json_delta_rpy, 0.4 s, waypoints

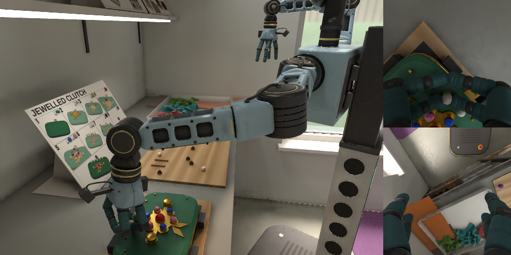R 365 -247 327, 0 0 -100, 0 100 0, 112, tips 19 -66 131, 19 66 131, -19 66 131, -19 -66 131. L 234 736 52, 3 14 -99, 97 -25 -1, 0, tips 19 6 108, 19 -6 108, -19 -13 109, -19 13 109. Base. Camera -167 1001 476, 58 -73 -36, -78 -62 0

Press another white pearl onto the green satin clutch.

{"right": {"position": {"x": -0.1, "y": 0.2, "z": 0.1}, "rotation": {"roll": 0.1, "pitch": 0.0, "yaw": 0.0}}, "left": {"position": {"x": 0.0, "y": 0.5, "z": -4.6}, "rotation": {"roll": 0.0, "pitch": -0.1, "yaw": 0.1}, "thumb": {"thumb_x": 0.0, "thumb_y": -5.0, "thumb_z": -3.0}, "index": {"index_x": 0.0, "index_y": 7.0, "index_z": -5.0}, "middle": {"middle_x": 0.0, "middle_y": 9.1, "middle_z": -6.0}, "ring": {"ring_x": 0.0, "ring_y": -9.1, "ring_z": -6.0}}, "base": {"forward": -0.1, "left": 0.1, "turn_left": 0.0}}
